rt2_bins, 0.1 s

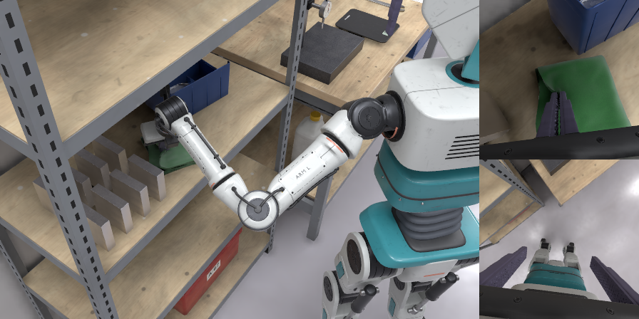R 305 14 1287, 0 0 -100, 0 -100 0, 128. L 278 684 982, 47 10 -87, 20 -98 -1, 4. Camera -709 681 1949, 68 -15 -72, -18 -98 3

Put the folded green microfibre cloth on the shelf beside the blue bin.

0 128 128 128 128 128 128 0 129 128 131 128 128 128 251
